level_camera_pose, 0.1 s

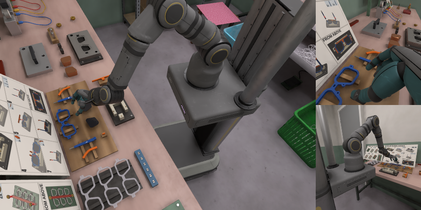R -263 692 450, -53 80 -29, -48 0 88, 31, tips 13 9 105, 13 68 105, 5 37 62. Base. Camera 1580, 7 82 57, 100 -9 0
R434673363447580471452500588031t500500500i500500500m500500500 B500500500

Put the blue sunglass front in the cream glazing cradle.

R428679360447580471452500588025t501508499i501492499
